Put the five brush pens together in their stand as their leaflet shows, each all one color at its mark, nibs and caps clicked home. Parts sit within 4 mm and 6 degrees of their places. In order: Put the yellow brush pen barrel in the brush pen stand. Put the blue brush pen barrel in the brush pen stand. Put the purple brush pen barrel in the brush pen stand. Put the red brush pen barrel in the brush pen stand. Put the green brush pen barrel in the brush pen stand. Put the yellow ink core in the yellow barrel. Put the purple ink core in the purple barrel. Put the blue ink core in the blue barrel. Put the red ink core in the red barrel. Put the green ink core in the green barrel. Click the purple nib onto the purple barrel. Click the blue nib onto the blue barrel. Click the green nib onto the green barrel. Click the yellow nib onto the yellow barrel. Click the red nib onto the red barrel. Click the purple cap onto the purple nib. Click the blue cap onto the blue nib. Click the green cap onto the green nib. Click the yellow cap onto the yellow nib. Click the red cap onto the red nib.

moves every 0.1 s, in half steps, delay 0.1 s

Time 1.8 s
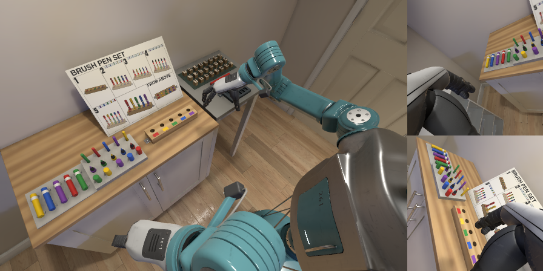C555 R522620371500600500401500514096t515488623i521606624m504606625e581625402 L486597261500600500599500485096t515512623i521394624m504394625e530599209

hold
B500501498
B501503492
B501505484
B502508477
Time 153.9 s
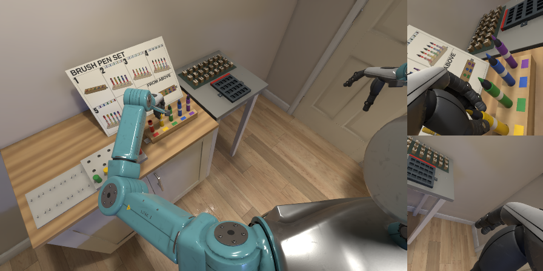C555 R638605377500600501488499599096t515488623i521606624m504606625e686607324 L462652384502600503493503400010t515466624i524441625m507440625e457621289

L500518500
L499500502500500500500
L500500500498500499500
L500502500
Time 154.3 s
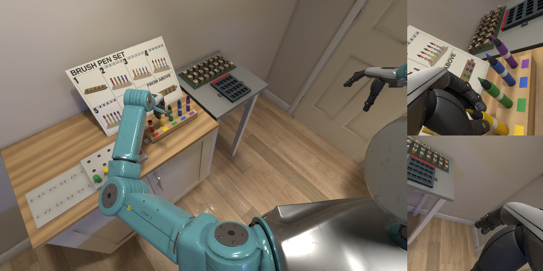C555 R638605376500600501488499599096t515488623i521606624m504606625e686607324 L462652384501600504493504400010t515466624i524441624m507440625e457621289

hold
Lt502483494m499511495
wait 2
L501496498
L501490498
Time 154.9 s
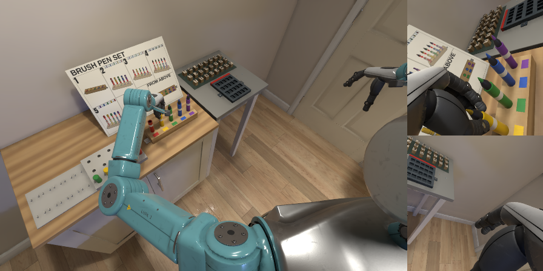C555 R638605377500600501488499599096t515488623i521606624m504606625e686607324 L462652384502600503493503400010t515466624i524441624m507440625e457621289

L500488500
L499492502500500500500
hold
hold
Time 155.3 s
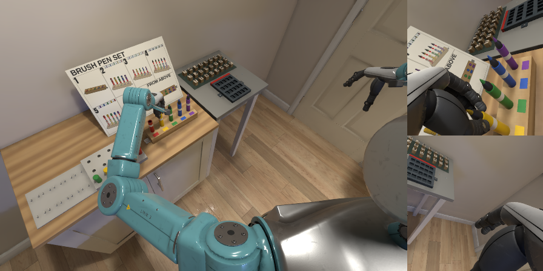C555 R638605377500600500488499599096t515488623i521606624m504606625e686607324 L462650384502600503493503400010t515466624i524441624m507440625e456620289

L500506500t502484494i499506498m499510495
L500512500t501493498i499503499m499504498
Lt500501500i500499500m500499500
Li500499500
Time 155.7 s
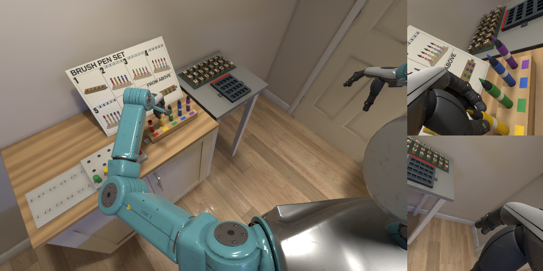C555 R638605377500600501488499599096t515488623i521606624m504606625e686607324 L462651384502600503493503400011t515466624i524441625m506440625e457621289

L500498500t500501500i500498500m501498500
L500492500t500502500i500498500m500498500
L499462497t500504500i500496500m500496500
L493434492t500505500i500495500m500496500
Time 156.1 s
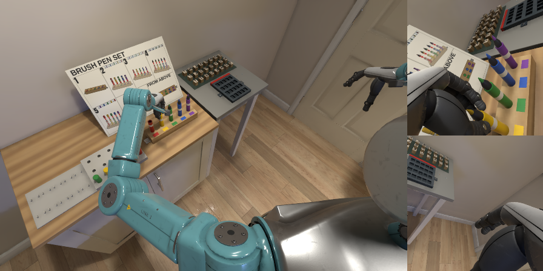C555 R638605377500600500488499599096t515488623i521606624m504606625e686607324 L462651384502600503493503400016t515468624i524438625m507437625e457621289

L469442469497500501500i500497500m500497500
L443470443i500498501
L433510431497502501500
L434540433
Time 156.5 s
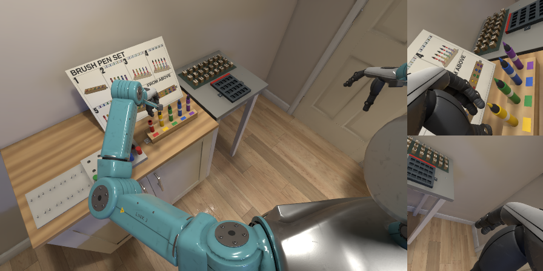C555 R638606377500600500488500599096t515488623i521606624m504606625e686607324 L456641378501600502493502400024t515473624i524434625m507433625e452616285

L437560437497500501500
L438564438
L440566439497500501500
L444562444
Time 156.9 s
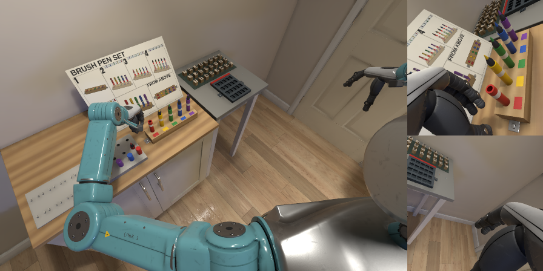C555 R638605377500600500488499599096t515488623i521606624m504606625e686607324 L444650366501600501493501400025t515473624i524433626m507433625e447614269

L467540465497500501500
L488514489
hold
hold
